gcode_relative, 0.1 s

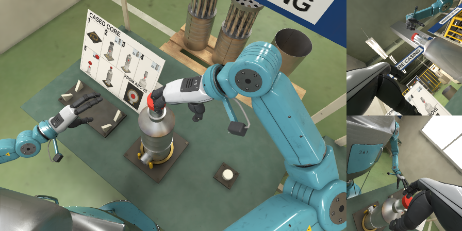R 387 -182 481, 2 1 -100, 6 100 1, 72, tips 15 3 124, 21 90 125, 4 90 125. L 452 105 250, 69 -54 -49, -35 35 -87, 96, tips 15 12 123, 21 -106 124, 4 -106 126. Base. Camera 150 -188 956, 43 3 -90, 19 -98 6

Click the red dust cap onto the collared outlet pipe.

T1 G91 G1 X-7.6 Y-11.1 Z0.0 A0.0 B0.0 C0.0 S71.9
